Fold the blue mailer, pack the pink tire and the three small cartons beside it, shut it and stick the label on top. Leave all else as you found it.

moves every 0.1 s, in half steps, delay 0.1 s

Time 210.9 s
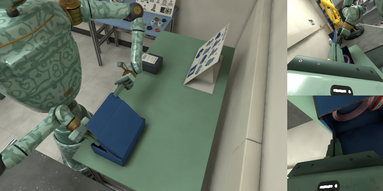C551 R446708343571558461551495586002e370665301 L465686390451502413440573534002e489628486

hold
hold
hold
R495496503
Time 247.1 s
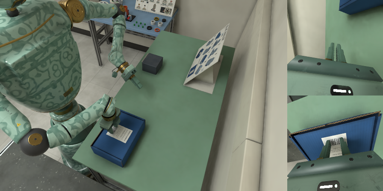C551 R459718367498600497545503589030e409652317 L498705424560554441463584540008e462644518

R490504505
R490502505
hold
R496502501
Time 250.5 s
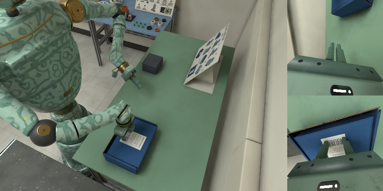C551 R476718359498600497545503589044e415650325 L498705424560554441463584540008e462644518

R490504505
R490504505
hold
hold
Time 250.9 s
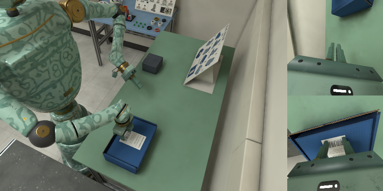C551 R475718359498600497545503589044e414651324 L498705424560554441463584540008e462644518

hold
R496496501
R494486500
R495466494
R494450486
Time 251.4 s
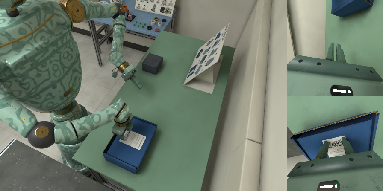C551 R474717359497600497545503589044e414650323 L498705424560554441463584540008e462644518

R489438474
R485432468
R482432459
R478440451
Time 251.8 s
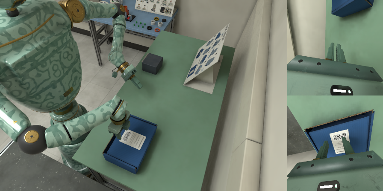C551 R471704354498600498545503589044e412644315 L498705424560554441463584540008e462644518

R469454438
R463466432
R460470427
R460472427
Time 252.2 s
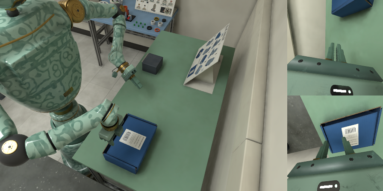C551 R465695341498600498545503589044e405638304 L498705424560554441463584540008e462644518

R459474429
R461476431
R469480444
R480484458
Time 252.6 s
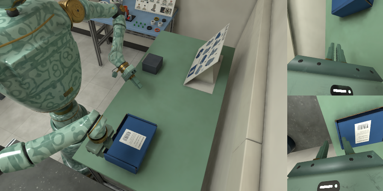C551 R457689326498600498545503589044e394634294 L498705424560554441463584540008e462644518

R490492480
hold
R500500500
hold
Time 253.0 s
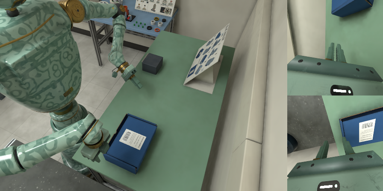C551 R455688322497600498545503589044e390632292 L498705424560554441463584540008e462644518

R502500501 L497500497
R511504504499500497500 L485504489500498500500
R525510506496500492500 L471510478502494501500
R543518509493500487500 L453520464501492503500
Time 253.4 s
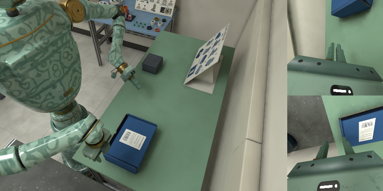C551 R457689322499600497545503589044e391633292 L496706422561554442462584539008e462645518

R558524510493498483500 L440528452501490503500e488578452
R568526509491498481500 L435530448501488503500e480588443
R575526507490500480500 L431530445503488503500e469590438
R577526509490500480500 L431530445503488503500e458588434
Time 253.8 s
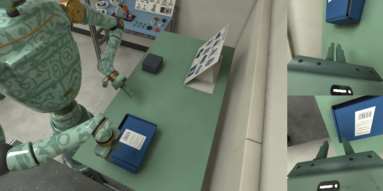C551 R469694324510599492545503589044e396637297 L484711412564556448458583537008e459660509

R576524511490498478500 L436528442501488503500e453580431
R572526512490498478500 L444530437501488503500e450574424
R570524511491498481500 L454530431501490503500e454564419
R566530516491498481500 L462530427501490503500e457554417
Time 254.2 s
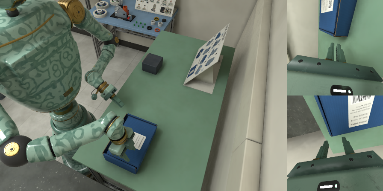C551 R484700327523596485545503589044e404642305 L471718399567558454453581535008e450678494

R562536522493500483500 L467528425501490503500
R559536525493500483500 L467526425501490503500
R559536525492498485500 L466528422501492503500
R554536521493498487500 L466526420501492503500
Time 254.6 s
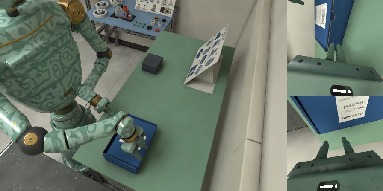C551 R497708331534592480545503589044e411646315 L464724384570560460450580532008e440688476

R547538519495500488500 L468524421501492503500e462512406
R527538513 L473526427501494503500e471504413
R510534507497500495500 L478528430e478498422
R501532504 L484524438499500502500e485494434
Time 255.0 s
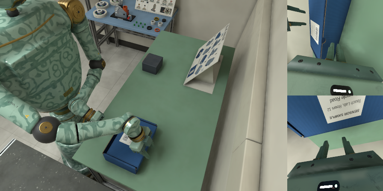C551 R505716335539589478545502589044e417649327 L458730367571561464447579530008e432691457

R497532503 L491520449499500502500e490492446
R497526501 L501514469e498494466
R497516501 L509506486
L508502496
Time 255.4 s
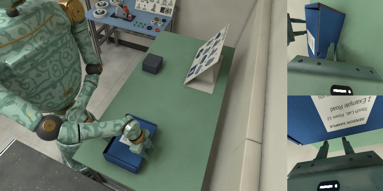C551 R505722335540589478545502589044e417652331 L457734358571561465446579530008e429690445

R497502501
hold
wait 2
R496500499
R490500497
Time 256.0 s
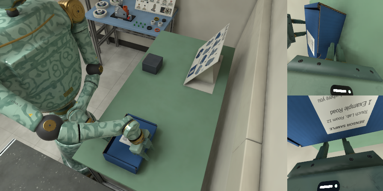C551 R504723335540589478545502589044e417652331 L458734358570561464446579530008e430689444

R486500498
R487498502
R488498505
R490498505
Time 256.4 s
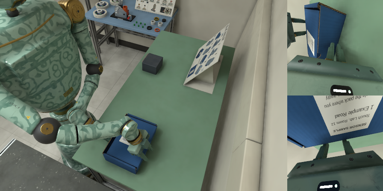C551 R502723335540589478545502589044e415653328 L458734358570561464446579530008e430689444

R491500503
R491502503
R490502505
R500500500
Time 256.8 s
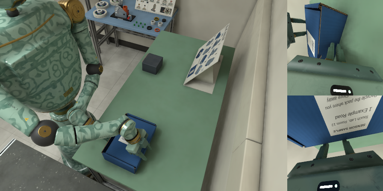C551 R501723336541589478545502589044e413654326 L458734358570561464446579530008e430689444

hold
hold
hold
hold
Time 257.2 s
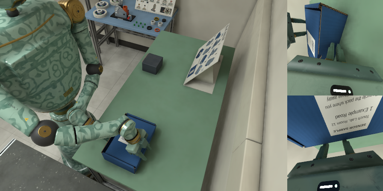C551 R501723336540589478545502589044e414654326 L458734358570561464446579530008e430689444

hold
R500500500
R497502501
R492502504
R492500506
R492500506
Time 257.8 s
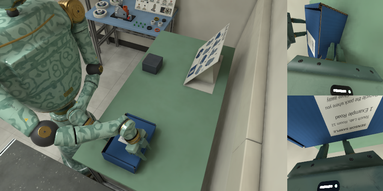C551 R500723336540589477545502589044e413654326 L458734358570562464446579530008e430689444

R492500506
R492500506
R492500506
hold
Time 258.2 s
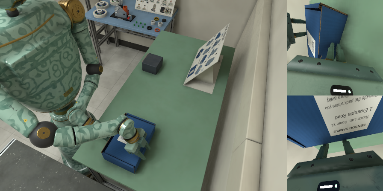C551 R499723336540589477545503589044e413654325 L457734358570562464446579530008e430690445

R494502505
hold
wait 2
R494502505
R492502504
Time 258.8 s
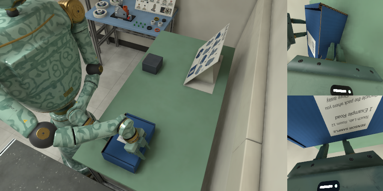C551 R499723337541589477545503589044e412654325 L457734358570562464446579530008e430689445

hold
hold
R502500501 L497496503
R507496498 L491492508
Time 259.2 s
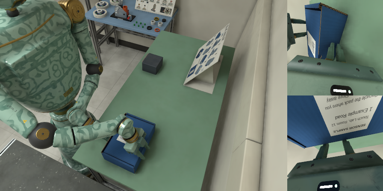C551 R499723337540589477545502589044e412654324 L457734358570562464446579530008e430689445

R511482493 L490480518
R509466492 L493468529
R497450489 L500456540
R487440488 L508450549
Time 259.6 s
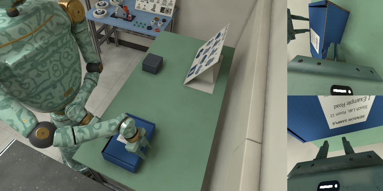C551 R500718336540589478545502589044e413653324 L456729362570562464446579530008e429691449

R473434479 L518446556
R465434472e470472440 L523446555
R464448474 L521456548
R472464481 L514468536
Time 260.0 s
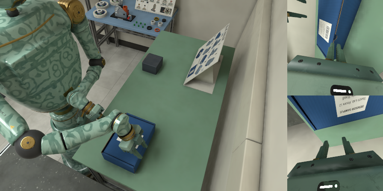C551 R494704331541589477545502590044e408648313 L460718373570562464446579530008e431691460

R485482489 L507484519e510498516
L502494507
hold
hold
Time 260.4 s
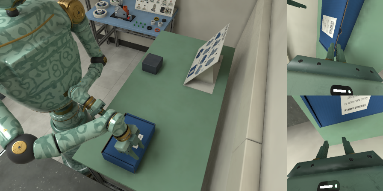C551 R492701329540589478545502589044e405646309 L461715377570561464446579530008e433691465

R487496496501500503526 L511496512500502500540
R472492489503500505500 L523492526500504500540
R450486484504500508500 L532486546500506500540
R432482483505500510500 L538482560500508500522
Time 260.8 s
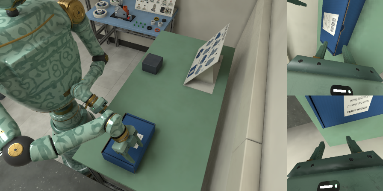C551 R488700327538590479545502590070e404646307 L464714381570562463447579531063e435690468

R422480482505498512500 L544480568500510500500
R420482481505498512500 L549478570500508500500e557458585
R421482479507500513500 L553478573500508500500
R421482479506500514500 L551478571500508500500
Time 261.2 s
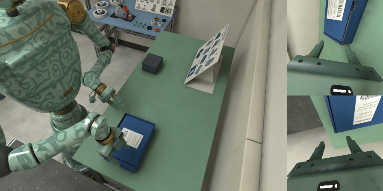C551 R472696323532593482543502590070e393643297 L474710395567562458449579534070e445684484

R422480482506500514500 L549478570501510498500
R424480482506500514500 L547478569501510498500
R424480482507500513500 L549476572500508500500
R424480482505500512500 L549474572500508500500
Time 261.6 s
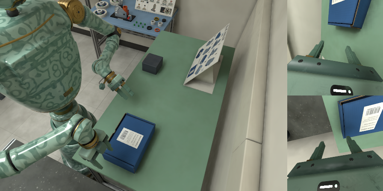C551 R456691319523596486543503590070e382639290 L484705410564561454452579538070e454670502

R424480482504500514500 L549472570500510500500
R428480484506500514500 L545474564500510500500
R443486487505500510500 L538480552500506500500
R461490490504500508500 L529486536500504500500
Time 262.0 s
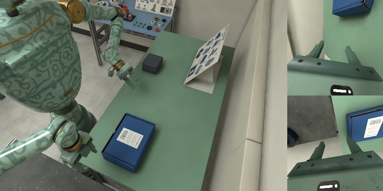C551 R442687315515598490543503590070e371634285 L494700424561561450454579541070e460649518

R481496494 L515494519
L506498506
hold
hold
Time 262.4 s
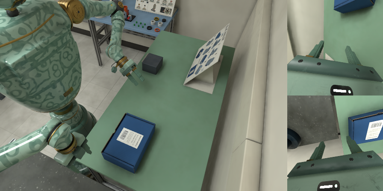C551 R438686314513599491543503590070e367632284 L497698427560562449454579541070e460641521

hold
hold
hold
hold
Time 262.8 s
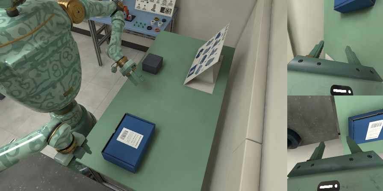C551 R438686314513599491543503590070e367632284 L497698427560562449454579541070e460641521

hold
hold
hold
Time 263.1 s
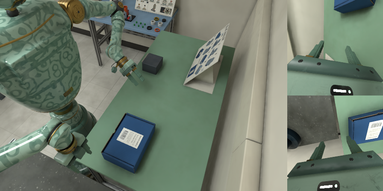C551 R438686314513599491543503590070e367632284 L497698427560562449454579541070e460641521

hold
hold
hold
hold
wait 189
done
